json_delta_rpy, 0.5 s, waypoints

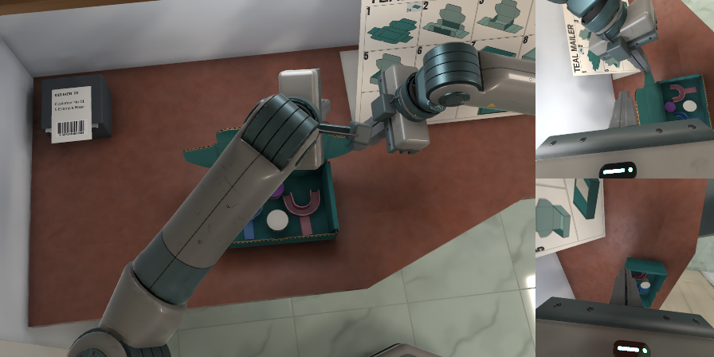R 645 -24 152, 16 31 -94, -93 35 -4, 2. L 685 39 269, 36 -47 -81, -79 29 -53, 0. Base. Camera 360 283 1072, 30 -14 -94, -42 -91 0

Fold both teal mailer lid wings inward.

{"right": {"position": {"x": -5.1, "y": 2.0, "z": -0.7}, "rotation": {"roll": 0.1, "pitch": 0.0, "yaw": 0.1}, "grip": 0.00}, "left": {"position": {"x": -66.7, "y": 14.9, "z": -34.8}, "rotation": {"roll": 0.3, "pitch": -0.5, "yaw": -0.4}}, "base": {"forward": 0.1, "left": 0.0, "turn_left": 0.0}}
